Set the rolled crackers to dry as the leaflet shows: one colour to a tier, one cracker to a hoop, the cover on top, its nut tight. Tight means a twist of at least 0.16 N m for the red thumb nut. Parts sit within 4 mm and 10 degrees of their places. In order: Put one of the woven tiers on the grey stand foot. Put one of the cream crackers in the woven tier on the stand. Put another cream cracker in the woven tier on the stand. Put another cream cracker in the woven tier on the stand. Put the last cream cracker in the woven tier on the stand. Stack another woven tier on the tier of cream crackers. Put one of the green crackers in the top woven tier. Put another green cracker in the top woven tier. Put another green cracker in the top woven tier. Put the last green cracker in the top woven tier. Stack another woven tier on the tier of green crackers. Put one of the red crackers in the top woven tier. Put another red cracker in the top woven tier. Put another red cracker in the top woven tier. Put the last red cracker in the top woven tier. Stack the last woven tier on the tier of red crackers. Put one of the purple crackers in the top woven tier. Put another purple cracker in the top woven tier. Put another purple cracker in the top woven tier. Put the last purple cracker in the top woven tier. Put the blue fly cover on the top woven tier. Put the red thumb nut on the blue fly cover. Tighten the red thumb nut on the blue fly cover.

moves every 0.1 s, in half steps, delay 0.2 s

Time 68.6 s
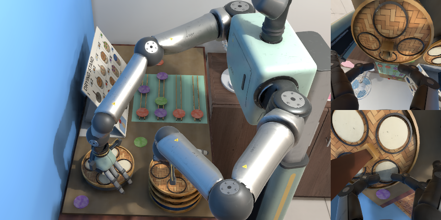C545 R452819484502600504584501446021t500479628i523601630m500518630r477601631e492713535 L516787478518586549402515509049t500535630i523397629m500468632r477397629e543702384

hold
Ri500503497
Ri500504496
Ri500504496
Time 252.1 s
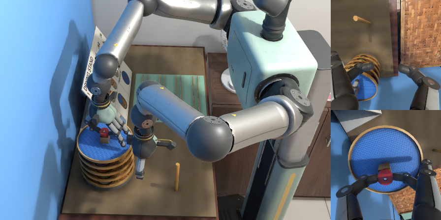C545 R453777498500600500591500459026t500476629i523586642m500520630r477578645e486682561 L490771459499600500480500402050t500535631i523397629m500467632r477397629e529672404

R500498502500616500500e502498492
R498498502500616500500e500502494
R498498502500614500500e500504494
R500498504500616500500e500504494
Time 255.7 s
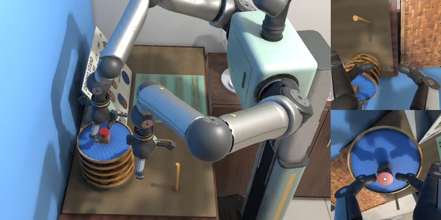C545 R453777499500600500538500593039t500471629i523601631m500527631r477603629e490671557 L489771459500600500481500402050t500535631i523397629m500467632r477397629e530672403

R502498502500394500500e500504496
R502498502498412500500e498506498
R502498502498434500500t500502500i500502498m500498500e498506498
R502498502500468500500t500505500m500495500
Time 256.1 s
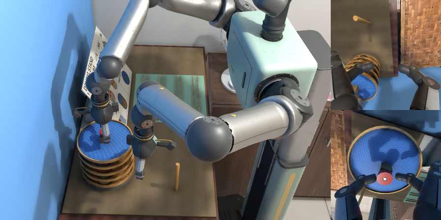C545 R452777499500600500461500592039t500471629i523601631m500527631r477603629e490671557 L489771459500600500481500402050t500535631i523397629m500467632r477397629e530672403

R502498502500492500500t500509500m500495500
R502498502500502500500t500499500m500495500
Rt500498499m500495500
Rt500500499m500498499
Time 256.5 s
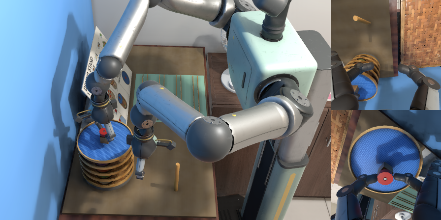C545 R452777498500600499442501582031t500475630i523600631m500523631r477603629e490671557 L490771459500600500481500402050t500535631i523397629m500467632r477397629e530672403

Rt500504498i500500499m500495498r500496503
R502500502500506500500t500505498i500496503m500495497r500494505
R504500502500526500500t500506498i500494505m500493497r500494505
R504498504500550500500t500506498i500495504m500493497r500494505
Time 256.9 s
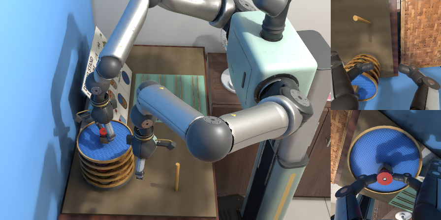C545 R452777499500600499443501582030t500473629i523598633m500521630r477600631e490671557 L489771459500600500481500402050t500535631i523397629m500467632r477397629e530672403

R502498504500578500500t500506498i500496503m500491497r500494505
R502498502500600500500t500507497m500490496r500493505
R502498502500606502500t500508497i500497502m500489495r500493504
R504500502500608502500t500509496m500487494r500493504
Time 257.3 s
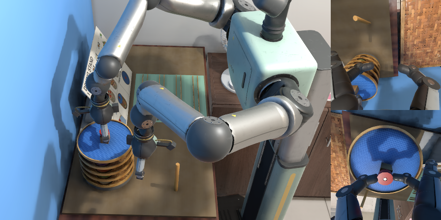C545 R452777499500600499486501599027t500475629i523591638m500520630r477594637e489674559 L489771459500600500480500402050t500535631i523397629m500467632r477397629e530672403

R504500502500610500500t500510496m500485493r500493504
R504498502500610500500t500511495i500499500m500483491r500493504
R502498502500608500500t500512494i500499501m500481490r500493503e498510498
R502498502500610500500i500497501r500495502e502498494
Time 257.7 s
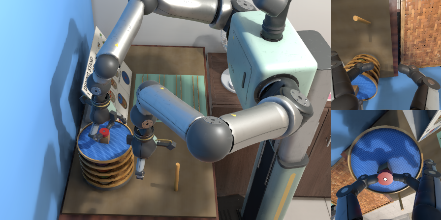C545 R453777498499600500561501579026t500476628i523589640m500520630r477585642e486680561 L489771459499600500480500402050t500535631i523397629m500467632r477397629e530672403

R502498502500610500500t500513495i500496502m500480490r500496502e500504494
R502498502500610500500i500497501e500504494
R502498502500610500500i500496502e500504494
R502498502500606500500i500495502e502498494
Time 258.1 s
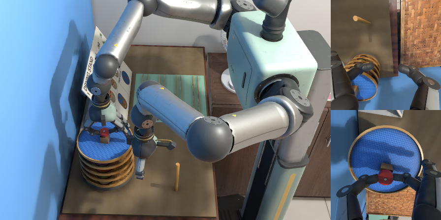C545 R453777498499600500600501510026t500477628i523585642m500520630r477579645e486682561 L490771459499600500481500402050t500535631i523397629m500467632r477397629e530672403

R502500502500590500500
R502498502500568500500i500496502e500504494
R502500502500550500500e502498494
R502500502500540500500t500510495i500498501m500482491
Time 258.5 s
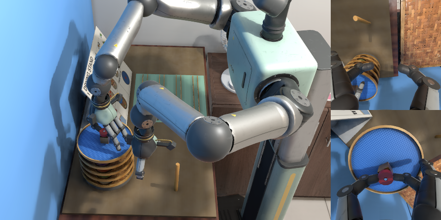C545 R453777498500600501581501442025t500477629i523580644m500520630r477578645e486682561 L490771459500600500481500402050t500535631i523397629m500467632r477397629e530672403

R502498502500536500500t500509496i500498501m500484492
R500498502500534500500t500508497m500485494r500499500
R500498502500534500500t500505498m500490496e502498494
R500498502500534500500t500506498m500489496e504492492
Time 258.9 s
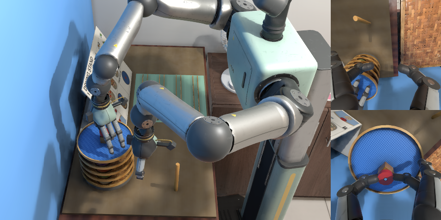C545 R453777498500600501560501420026t500477629i523578645m500520630r477578645e486682561 L490771459500600500480500402050t500535631i523397629m500467632r477397629e530672404

R500498502500534502500t500507497m500486494r500501500
R500498502500534500500t500509496m500484492
R500500502500534500500t500510495m500483491e500506496
R500500502500534500500t500511495m500481490e502498494
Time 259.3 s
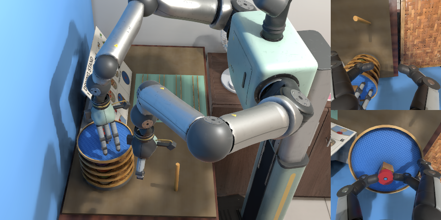C545 R453777498500600501538501407026t500476629i523577646m500521630r477577645e486682561 L490771459499600500480500402050t500535631i523397629m500467632r477397629e530672404

R500498502500536500500t500512494m500479489e504492492
R500498502500534500500
R500498502500534500500m500480489
R500498502500534500500
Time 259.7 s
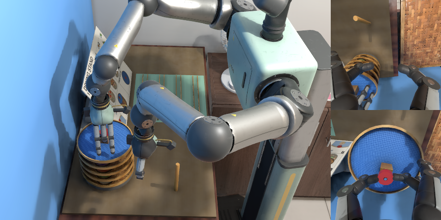C545 R453777498500600501512501401025t500477629i523577646m500520630r477578646e486681560 L490771459499600500481500402050t500535631i523397629m500467632r477397629e530672404

R500498502500534500500e500502496
R500498502500534502500e504490494
R500498502500534502500
R500498502500534500500
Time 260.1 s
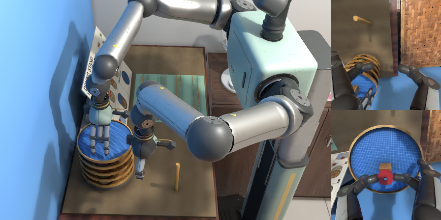C545 R452777498501600501487501401025t500477629i523577646m500520630r477578646e486682560 L489771459499600500480500402050t500535631i523397629m500467632r477397629e530672404

R500498502498534500500
R500498502498534500500
R500498502500534500500e502498492
R500498502500536500500e504490490
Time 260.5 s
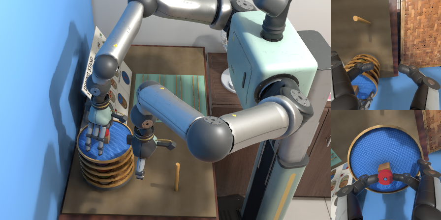C545 R452777498500600500462500408025t500477629i523577646m500520630r477578646e486683561 L490771459500600500480500402050t500535631i523397629m500467632r477397629e530672404

R500498502500536500500
R500498502500532500500
R500498504500524500500
R502498502500498500500
